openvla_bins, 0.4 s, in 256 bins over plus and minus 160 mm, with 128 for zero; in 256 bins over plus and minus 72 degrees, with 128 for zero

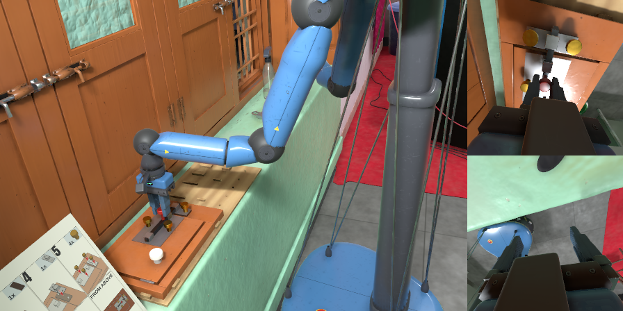R 292 -260 1834, 9 88 47, 47 -45 76, 94. L -212 161 1239, 9 88 47, 92 11 -38, 23. Base. Camera 791, -9 -88 -47

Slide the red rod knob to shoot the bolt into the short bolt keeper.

128 128 128 128 128 128 255 128 128 128 128 128 128 110 128 128 128
